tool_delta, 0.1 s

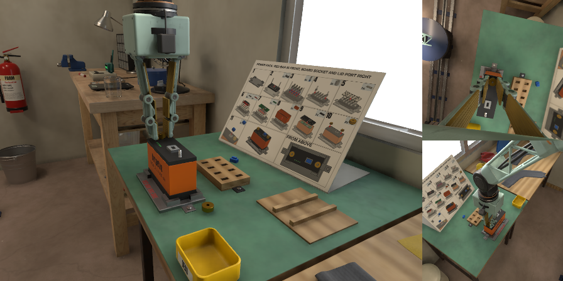R -115 196 626, 0 100 0, 85 0 53, 23. Camera 325, 1 34 94, 100 -2 0

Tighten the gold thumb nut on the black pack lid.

R500500499500500516494
